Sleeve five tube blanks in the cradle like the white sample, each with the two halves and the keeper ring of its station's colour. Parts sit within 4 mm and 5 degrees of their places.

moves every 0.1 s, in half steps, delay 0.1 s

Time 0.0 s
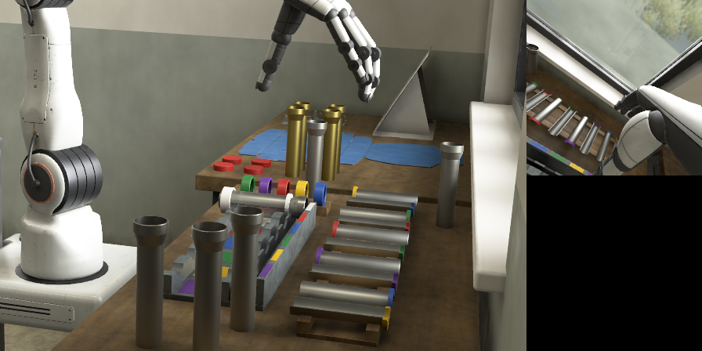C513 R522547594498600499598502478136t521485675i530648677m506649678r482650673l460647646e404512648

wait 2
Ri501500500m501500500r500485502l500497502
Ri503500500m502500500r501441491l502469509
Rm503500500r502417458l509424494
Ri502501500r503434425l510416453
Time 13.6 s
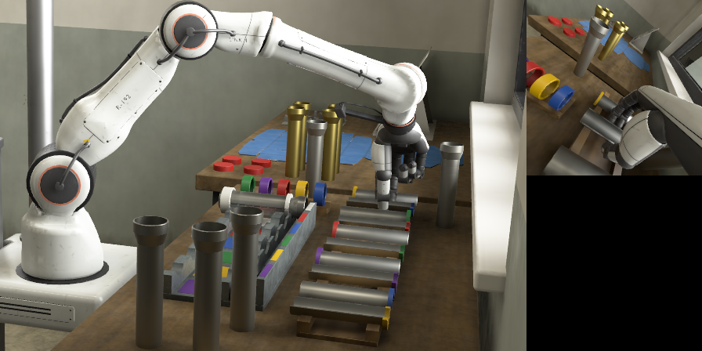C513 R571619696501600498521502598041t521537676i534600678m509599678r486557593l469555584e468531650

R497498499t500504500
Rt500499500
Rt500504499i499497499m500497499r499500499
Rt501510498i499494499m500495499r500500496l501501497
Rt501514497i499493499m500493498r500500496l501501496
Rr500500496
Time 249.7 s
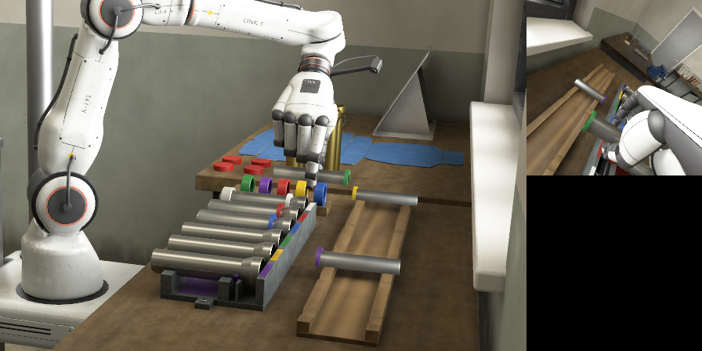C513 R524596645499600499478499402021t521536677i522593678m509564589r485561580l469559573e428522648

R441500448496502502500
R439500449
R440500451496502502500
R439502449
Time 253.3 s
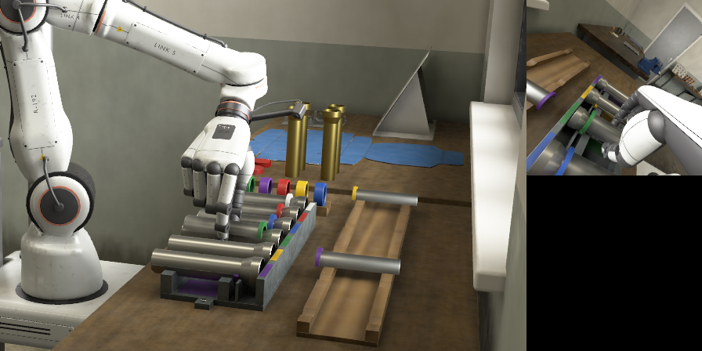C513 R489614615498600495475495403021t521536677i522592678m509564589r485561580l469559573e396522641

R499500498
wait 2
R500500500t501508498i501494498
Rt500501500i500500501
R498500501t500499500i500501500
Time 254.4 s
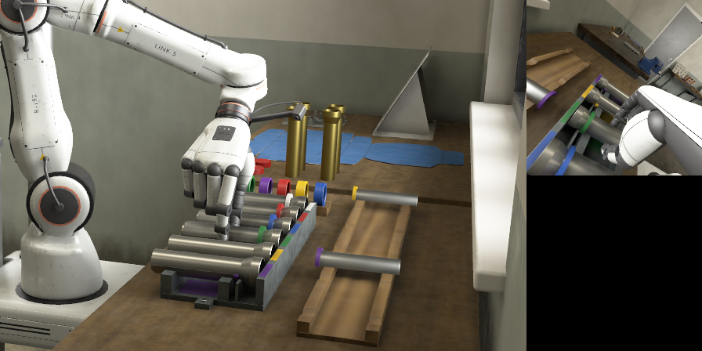C513 R488614616498600495475495403027t521532677i522596678m509564589r485561580l469559573e396522641

Rt501499500i500504500m500497511r500499507l501497508
Rm499500509r500499504
Rm499501506r500500503l500500504
Rr500500503l500500503
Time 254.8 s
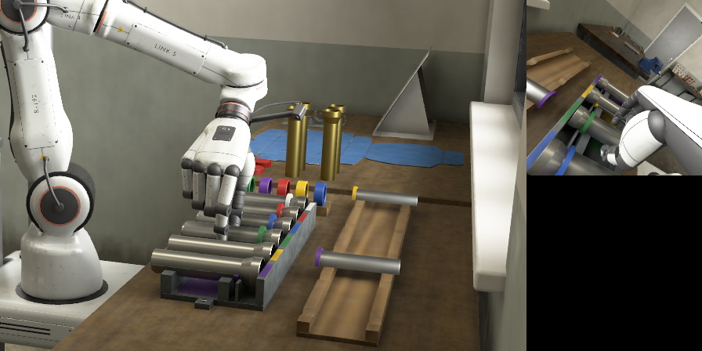C513 R488614616498600495475495403029t521531677i522601678m509561603r486558588l469556581e396522641

Rr500500503
Rm500500501r500500503l501500502
Rl501500502
Rr500499502
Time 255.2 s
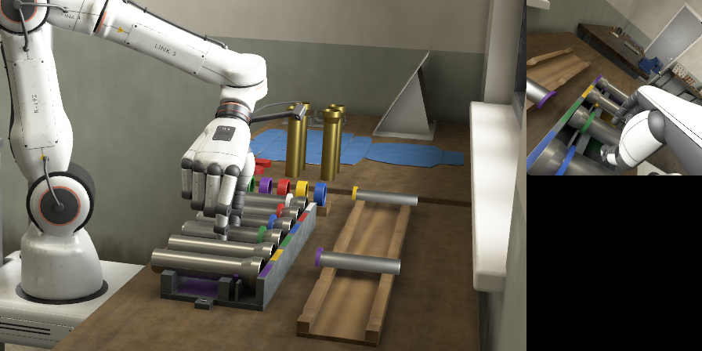C513 R488614616498600495475495403029t522531677i522602678m509561605r486558593l470556585e396522641

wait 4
Rt500506500i500496500
R499498498
Rt499506500i499496500
Rt500500499i499496500
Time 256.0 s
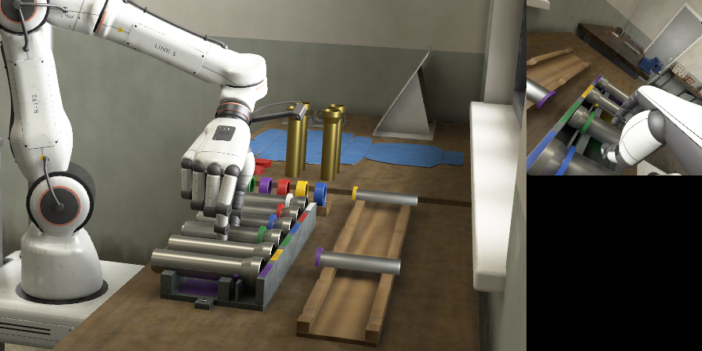C513 R488614616498600495475495403024t521535677i522598678m509561605r486557594l470556585e396522641

Rt500500499i500496500
Ri500495500
Ri500495500
Rt500499500i500495500
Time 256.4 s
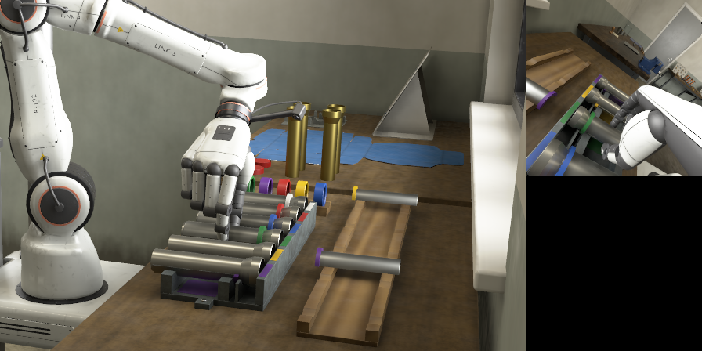C513 R488614616498600495475495403022t521534676i522594678m509561605r486557594l470556585e396522641

Rt500502500i500498499
Rt500506499i500496498m500501499r500500498l500500498
Rt501510499i501492498m500500495r500500496l501500496
Rt501510498i501491498r500500496
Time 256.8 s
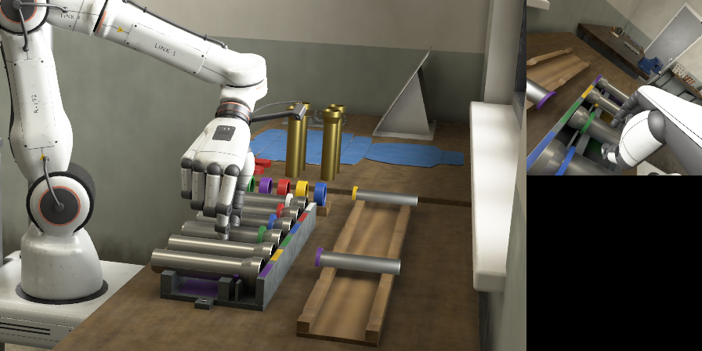C513 R488614616498600495475495403021t521535676i522592678m509562603r486557591l470556583e396523641

Rt501510498m500500495r500500496l501501496
Rt501510498i501491498m500500496r500500496l501501496
Rm500500496r500501496
Rm500500496r500501496l500501497
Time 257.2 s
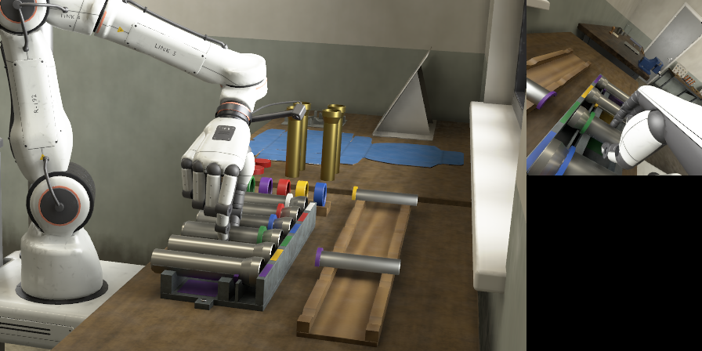C513 R488614616498600495475495403020t521535676i522592678m509562597r486557586l471557578e396522641

Rm500500496r500501496l500501497
R500500500498500501500m500500496r500501496l500501497
Rm500501496r500501497l500501497
R502500499496500502500
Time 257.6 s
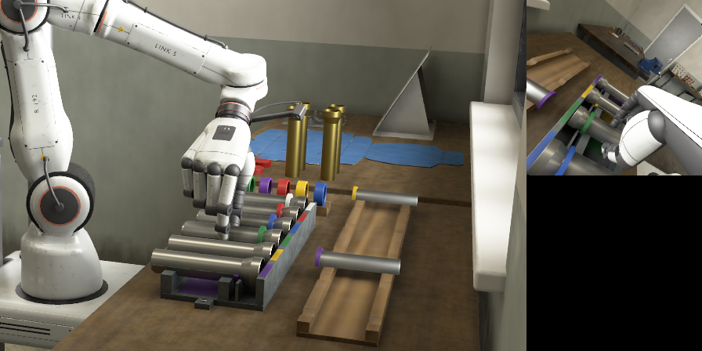C513 R488614616498600494476494403020t521536676i522592678m509562591r486558581l470558574e396522641

R500500500m500502498r499502498l500501498
R500500500496500500500
R500500500496500500500
hold
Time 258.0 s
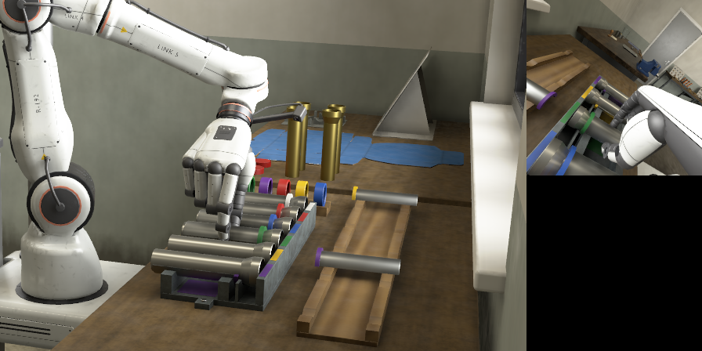C513 R489614616497600491476491403021t521536676i522592678m509564589r486560580l469559572e397522640

R500500500498500501500
hold
R500500500498500501500
hold
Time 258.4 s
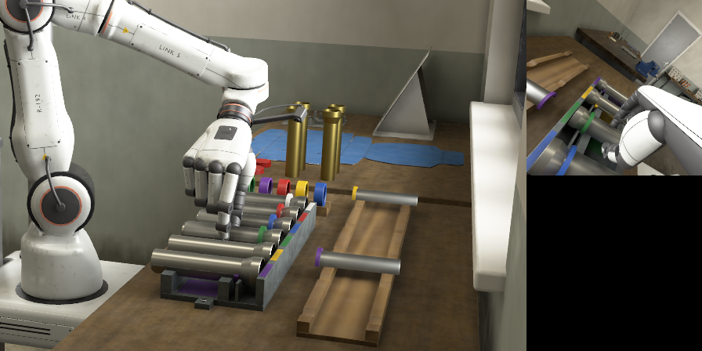C513 R489614616497599490476489404021t521536676i522592678m509564589r486560580l469559572e398522640

hold
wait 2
R500502500498500501500
hold
R498502501498500501500
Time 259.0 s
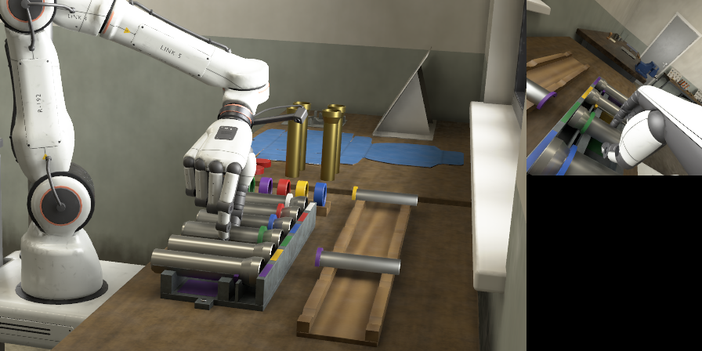C513 R489614616496599489476488404021t521536676i522593678m509564589r486560580l469559572e399522640

R498502501496500502500
R498502501496502500500
R498502501496500500500
R498502501
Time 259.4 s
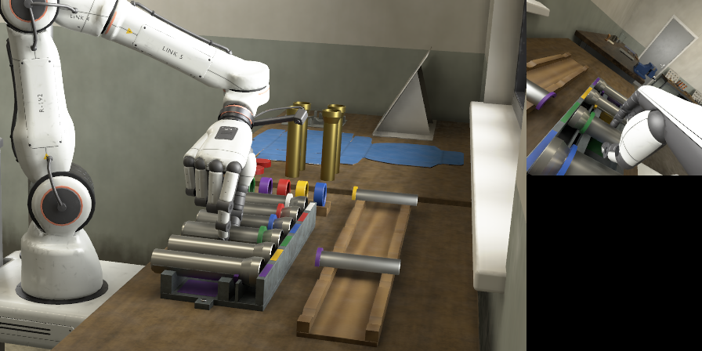C513 R489614616496599486476485404021t522536676i522593678m509564589r486560580l469559572e399522640

R500502500498500501500
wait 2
R497502499
hold
R497500499503500501500
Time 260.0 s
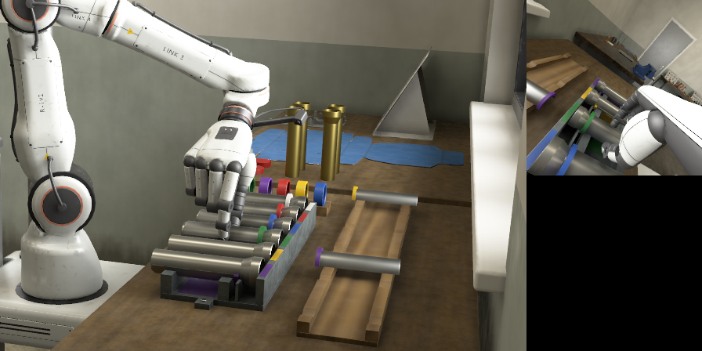C513 R489614616496599485476485404021t522536676i522593678m509564589r486560580l469559572e400522640

R499498498504500500500
R499498498505500497500
R499496498507500497500
R500496496508500498500
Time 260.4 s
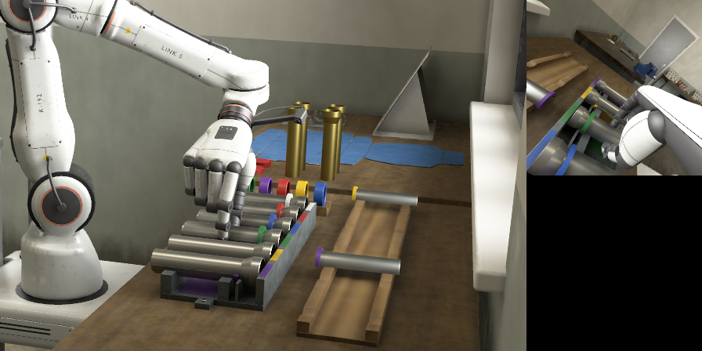C513 R488614616497599489476488404021t522536676i522593678m509564589r486560580l469559572e398522640

R500498496508500498500
R498498496507500497500
R498498496507500497500
hold
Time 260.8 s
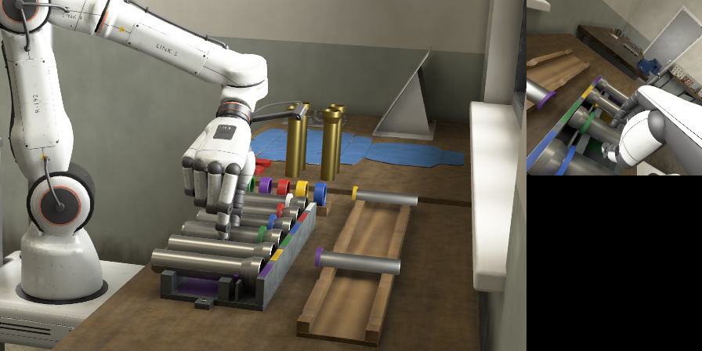C513 R488614616498600495476495403021t522536676i522592678m509564589r486560580l469559572e395523641

R501500497503500501500
R499500498503500501500
R497502499
hold
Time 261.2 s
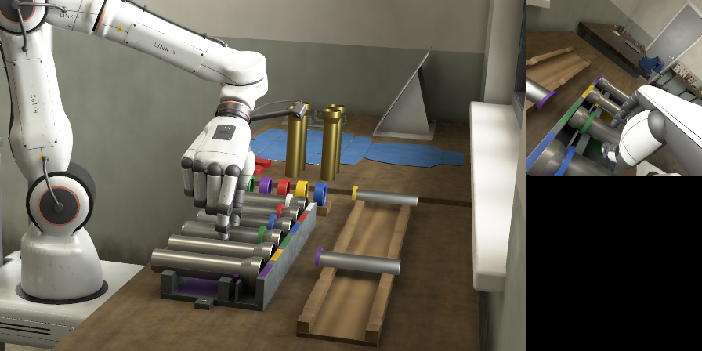C513 R488614616498600497476497403021t522536676i522592678m509564589r486560580l469559572e395523641

hold
Rt500507499i501493499
R499500498t500502500i500497500
R501500497t500499500i500501500
Rt500499500
Rt500498500i500502500
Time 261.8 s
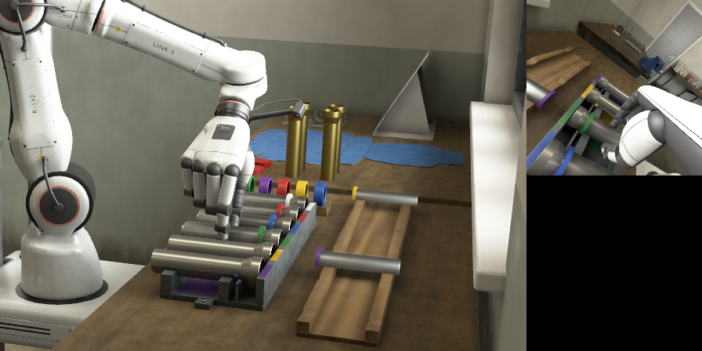C513 R488614615498600497476497403023t521534676i522593678m509564589r486560580l469559572e395523641

Rt500498500i500503500
Rt500495500i500507500m500499502r500499502l500499502
Rm500499508r501496504
Rt500498500m500497511r500498508l501497507
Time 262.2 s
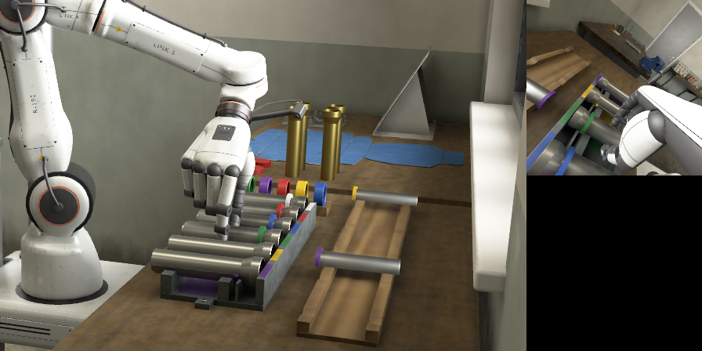C513 R488614615498600497476497403030t521530676i522600678m509563593r486558582l469559574e395523641

Rt500501500m500499510r500499506l501499504
Ri499501500m500500507r500500504l501498507
Rm500500503r500500503l501499506
Rm500500503r500500503l501498504
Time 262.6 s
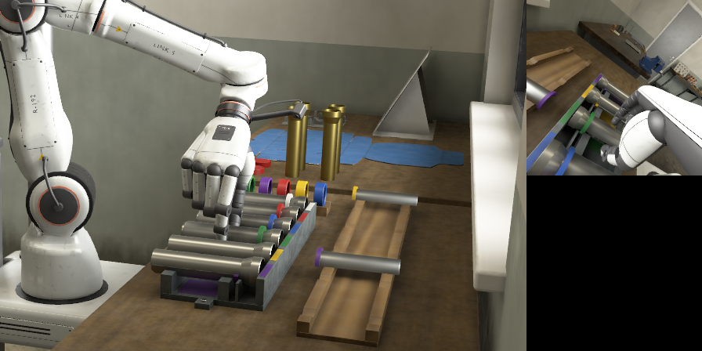C513 R488614615498600497476497403030t521531676i521602678m509562603r486557589l470556582e395523641

Rr500500503l500500502
Rr500500503l500500501
Rr500500503
hold
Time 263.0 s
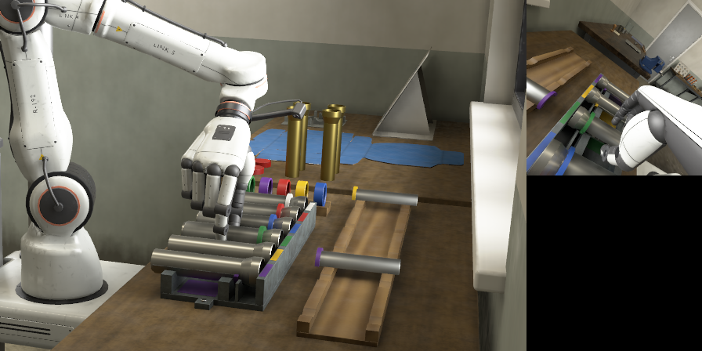C513 R488614615498600497476497403030t521531676i521602678m509562605r486557593l470555584e395523641

hold
hold
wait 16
R500498500
R498496501
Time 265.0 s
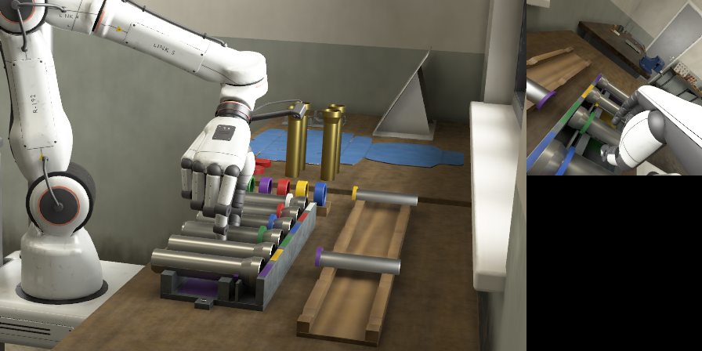C513 R488614615498600497476497403030t521531676i521602678m509562605r486557594l470555584e395523641

R500496500
R500496500
R500494500
R500492500
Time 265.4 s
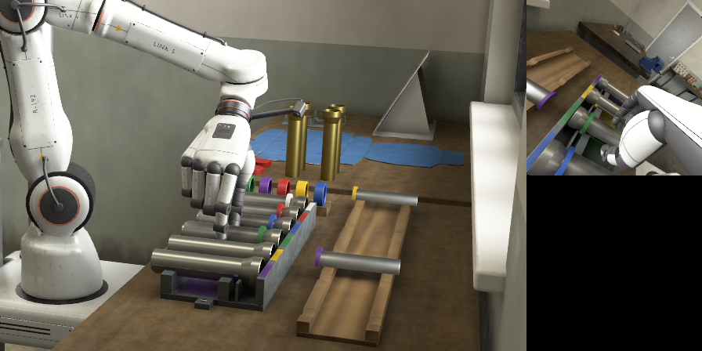C513 R488613616498600497475497403030t521531676i521602678m509562605r486557594l470555584e395523641

R501492497
R497492495
R497492493
R495492494
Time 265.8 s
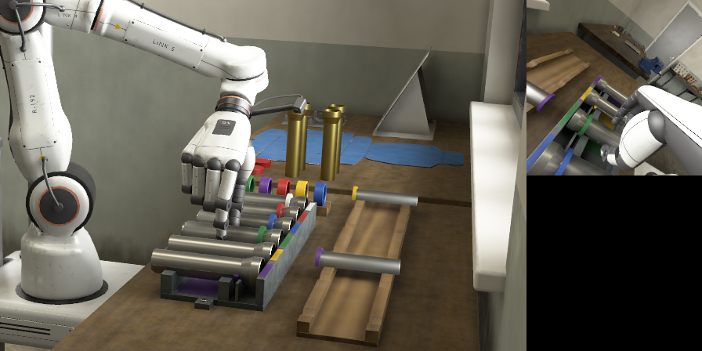C513 R488611615498600497476497403030t521531676i521602678m509562605r486557594l470555584e394523641

R497494493
R497498493
R497502495501498502500
R498504496
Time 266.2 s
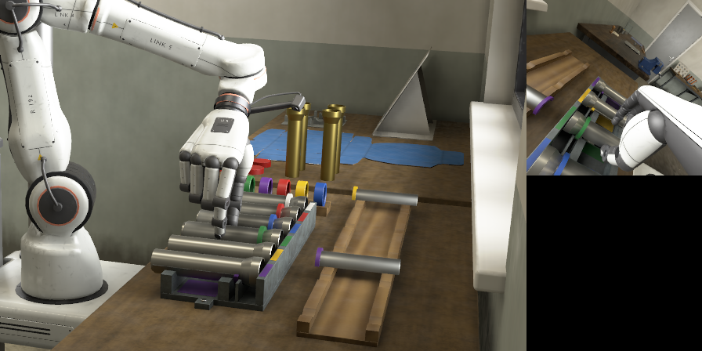C513 R488611614498600498476497403030t521531676i521602678m509562605r486557594l470555584e393523641

R500504496
R500504496
R500500500t500501500
hold
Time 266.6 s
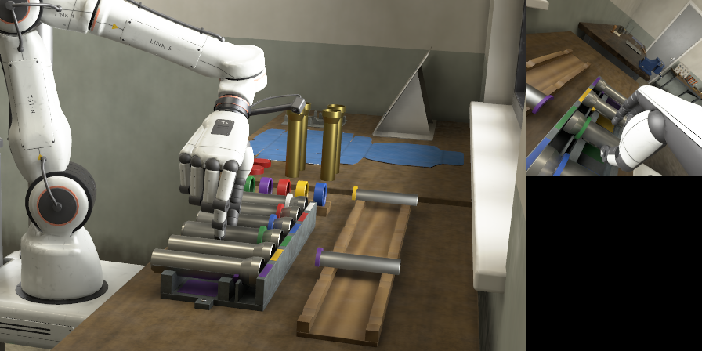C513 R488611613498600498476497403031t521530677i521602678m509562605r486557594l470555584e393523641

hold
Rt500502500
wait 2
Rt501502500
R499502498
R500502500
R500502500
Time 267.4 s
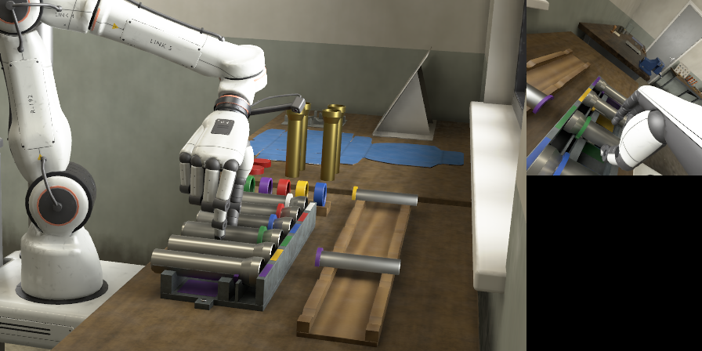C513 R488611613498600498476497403030t521531677i521602678m509562605r486557594l470555584e393523641

R500504500
R500504500
R500504500
R500504500
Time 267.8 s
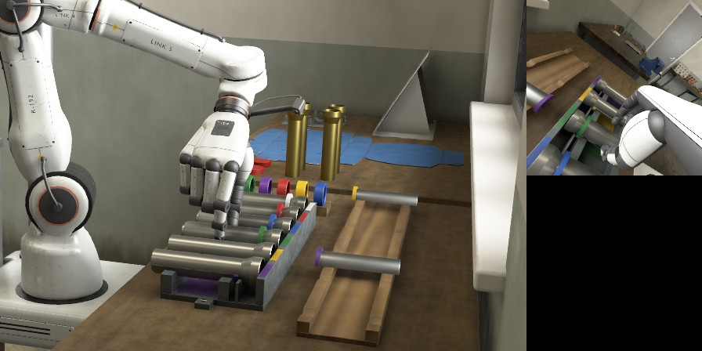C513 R488612614498600498476497403029t522531677i521602678m509562605r486557594l470555584e394523641

hold
hold
Rt500502500
hold
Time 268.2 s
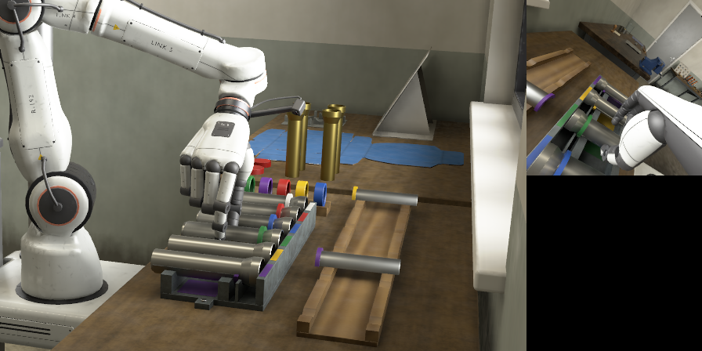C513 R488612614498600498476497403029t522531677i521602678m509562605r486557594l470555584e394523641

hold
hold
R500500500
R501500502
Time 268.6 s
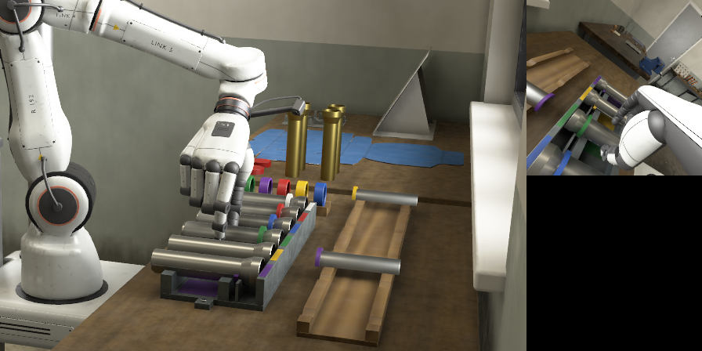C513 R488612614498600498476497403029t522531677i521602678m509562605r486557594l470555584e394523641

R501500502t500502499
R500494504
R500486504
R500480504t500499500
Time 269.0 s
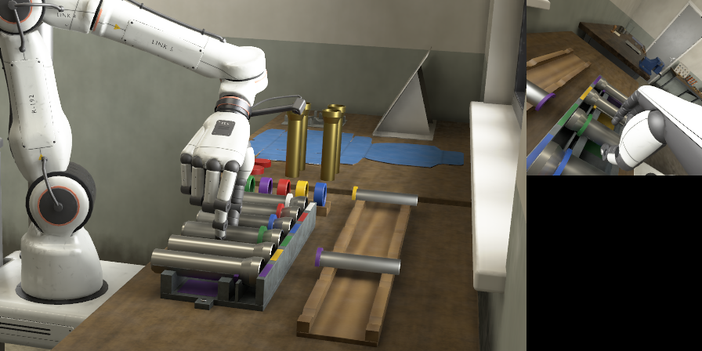C513 R488611615498600497476497403028t522533676i521602678m509562605r486557594l470555584e394523641

R499476503
R501472502
R501474502
R501484502
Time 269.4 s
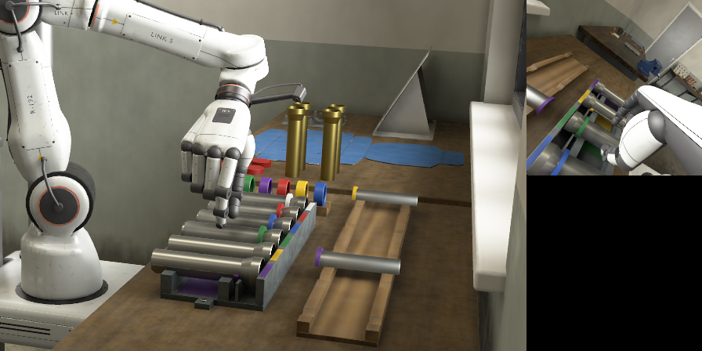C513 R488605616498600498476497403028t522532676i521602678m509562605r486557594l470555584e392523640

hold
hold
hold
hold
hold
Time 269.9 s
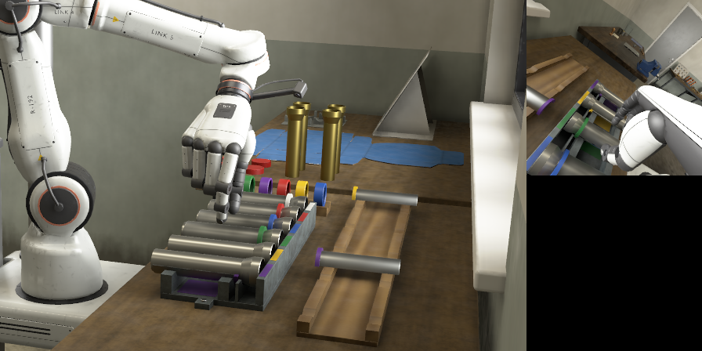C513 R488605616498600498476497403028t522532676i521602678m509562605r486557594l470555584e393523640

hold
hold
hold
hold
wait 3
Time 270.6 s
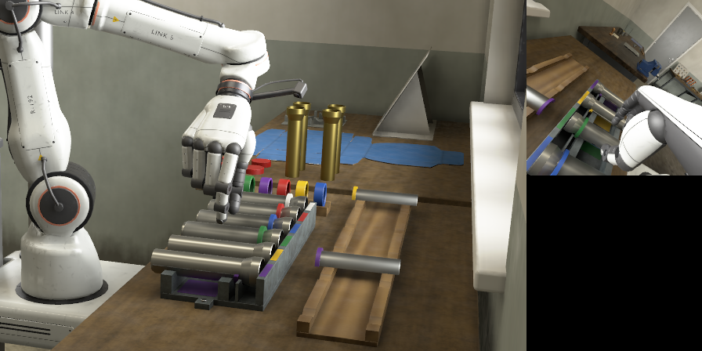C513 R488605616498600498476497403028t522532676i521602678m509562605r486557594l470555584e393523641

hold
hold
hold
hold
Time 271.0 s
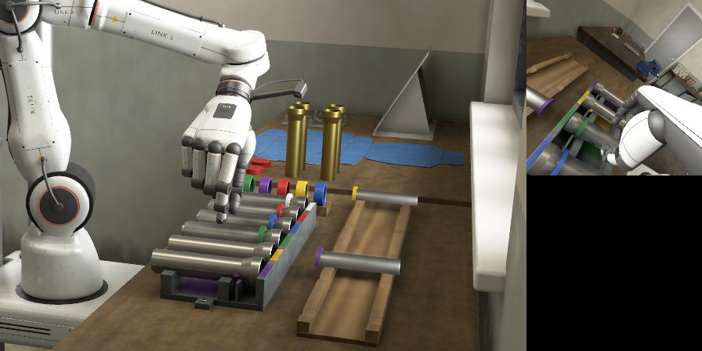C513 R488605616498600498476497403028t522532676i521602678m509562605r486557594l470555584e393523641

hold
R503492503500496500500t500496501i500503500
R509482505500492500500
R515472509500486500500
R519468513500482500500
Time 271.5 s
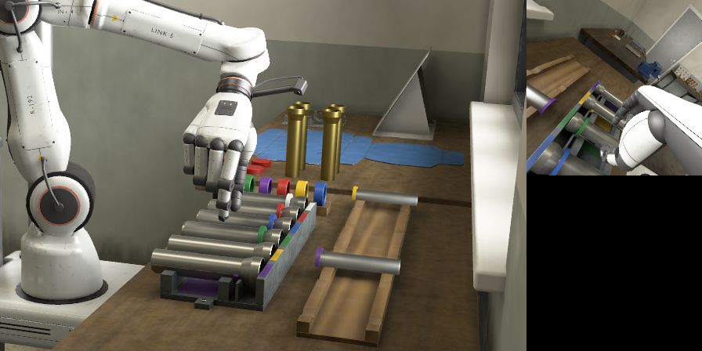C513 R490602617498600497481497402033t521529677i521605678m509562605r486557594l470555584e392523640

R524470520500478500500
R527478525500474500500
R532486531501468497500
R536492534501466497500
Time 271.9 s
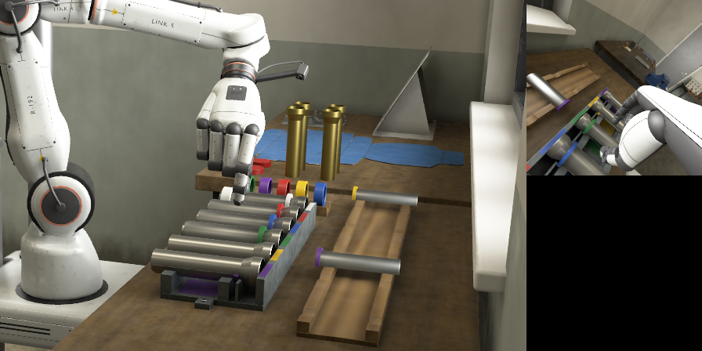C513 R496596622498600496499496400034t521528677i521605678m509562605r486557594l470555584e392523639

R534494535502468499500
R535494537502466499500
R534494535502466499500
R532494531502466499500
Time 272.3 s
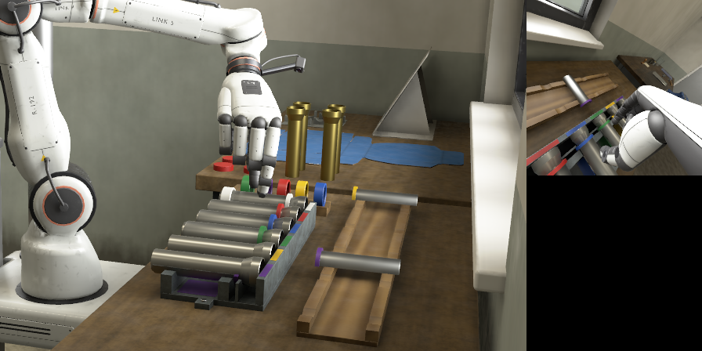C513 R504595630498600496525497403034t521528677i521605678m509562605r486557594l470555584e393523637

R534494531503466497500
R535496532503466497500
R535496532501466497500
R533498533502468499500
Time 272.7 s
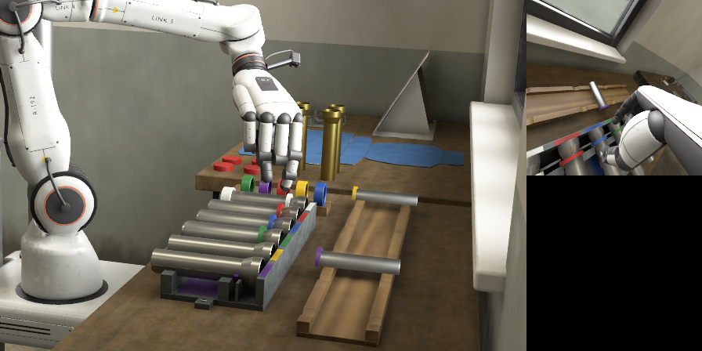C513 R512594637499600496549497413034t521528677i521605678m509562605r486557594l470555584e393523637

R534498535504466498500
R534498535503466497500
R533496533503466497500
R533496533502466499500
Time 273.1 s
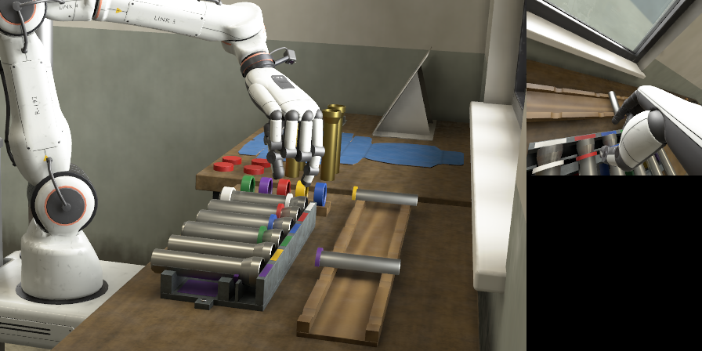C513 R520594645500600496569498428034t521528677i521605678m509562605r486557594l470555584e394523637

R534494535502466499500
R534494535503466497500
R533496533503468497500
R532498531504468498500
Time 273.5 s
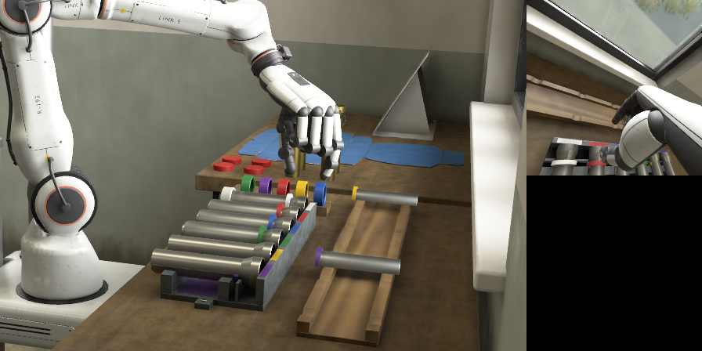C513 R527593653500600496586498448034t521528677i521605678m509562605r486557594l470555584e397522638

R533498533504466498500
R536496534504466498500
R534496535502466499500
R531498534501466497500
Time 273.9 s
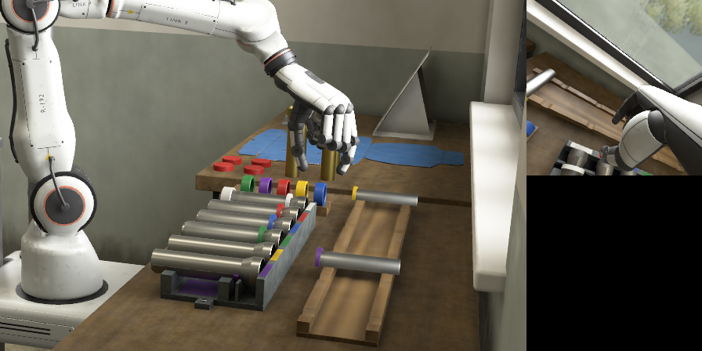C513 R535592661500600497596499472034t521528677i521605678m509562605r486557594l470555584e402522640

R528500536503468497500
R528502536504468498500
R528504536504466498500
R525504535504466498500
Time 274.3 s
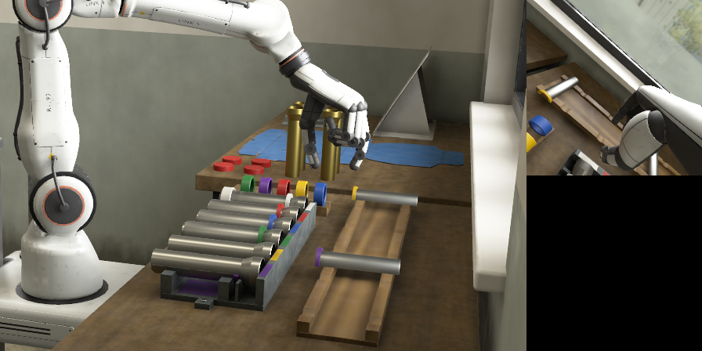C513 R542593669501600497600499497034t521528677i521605678m509562605r486557594l470555584e407521642

R525504535504466498500
R527506534503466497500
R527508534502468499500
R526506537502468499500
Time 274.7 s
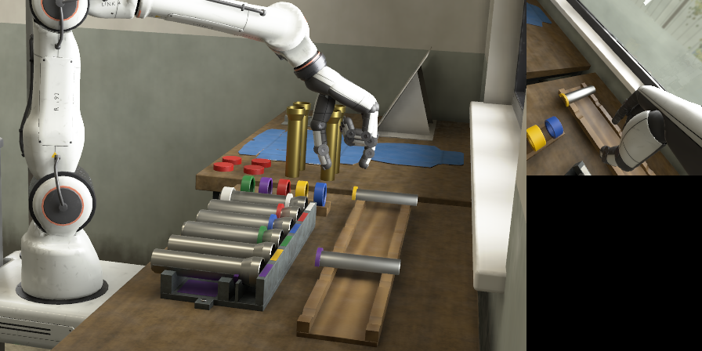C513 R548594677502600498597499523034t521528677i521605678m509562605r486557594l470555584e415521643

R526508537504466498500
R524508533504466498500
R524508533504468500500
R525508535504468500500
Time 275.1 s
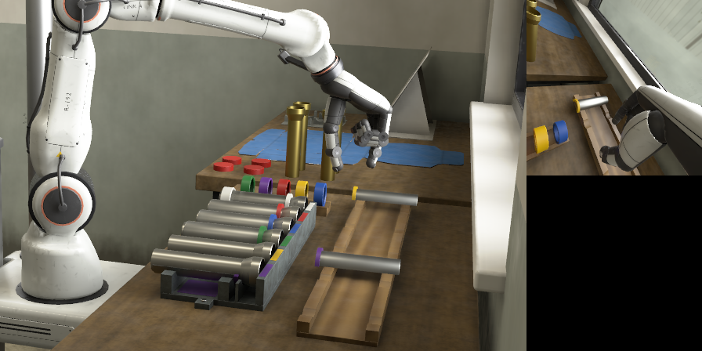C513 R554596686502600498588499547034t521528677i521605678m509562605r486557594l470555584e425522645

R528508536502466499500
R528508538502466499500
R528506538504468500500
R526504537504468500500
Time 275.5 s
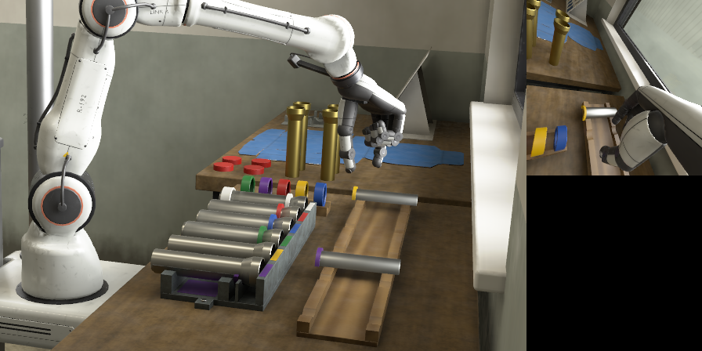C513 R560598695502600499574499568034t521528677i521605678m509562605r486557594l470555584e437525648

R526504537503466501500
R527504538502466499500
R526506537502468499500
R525506535503468501500
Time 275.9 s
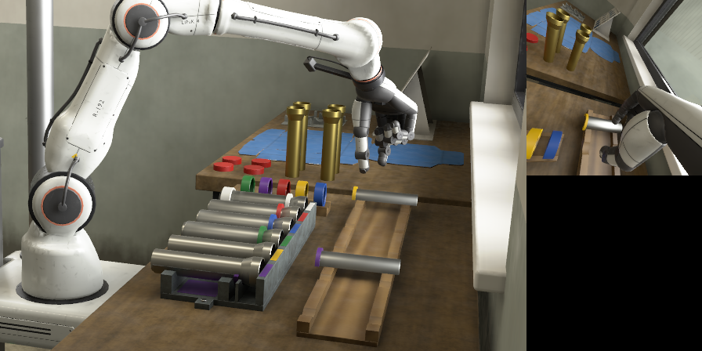C513 R566599704503600499554499584034t521528677i521605678m509562605r486557594l470555584e451530651

R525510535503466501500
R523514531503468501500
R520528528503472501500
R516544521502476499500
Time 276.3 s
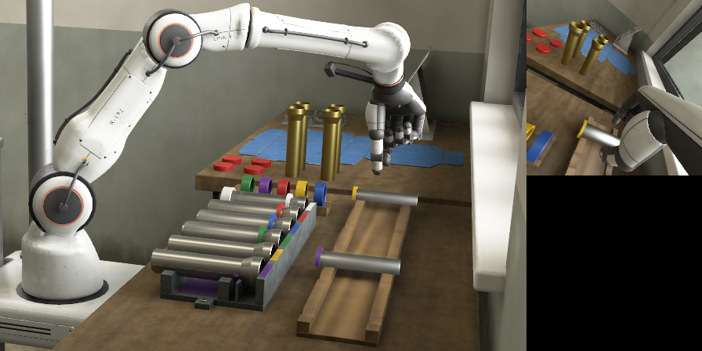C513 R572602712502600500531499595034t521528677i521605678m509562605r486557594l470555584e465539655

R509550509502486499500
R500546500
R497536497
R497526497
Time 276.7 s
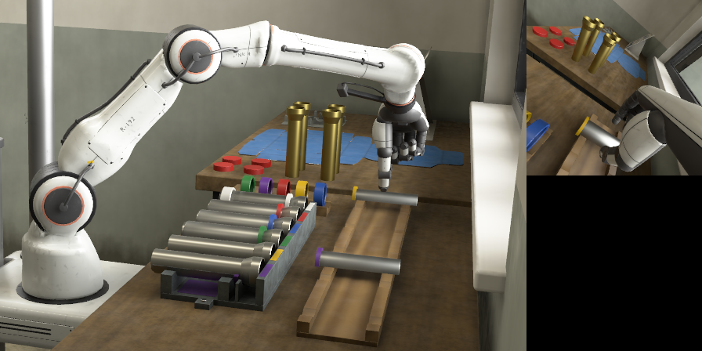C513 R574613714502600501522499598034t521528677i521605678m509562605r486557594l470555584e469542655

R497514499
R497502499
hold
hold
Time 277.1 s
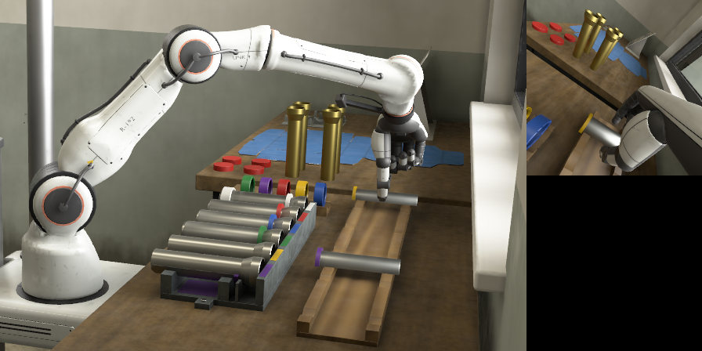C513 R574616714502600501523498597034t521528677i521605678m509562605r486557594l470555584e469542655

hold
hold
hold
R497496497
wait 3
R498498501
R498500501
R496502502
